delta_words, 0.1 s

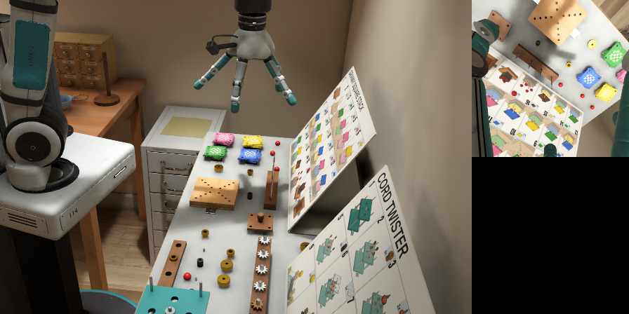R 40 389 987, 0 100 0, 36 0 93, 158, tips 0 -88 147, 111 -37 131, 51 70 147, -51 70 147, -111 -36 131. Base. Camera 658, 1 49 87, 100 -3 0

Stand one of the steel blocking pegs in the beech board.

R right 4 down 6 near 3 cw 3 close 17t500511500i501500499m494492500r506492500l499500499 B500500500
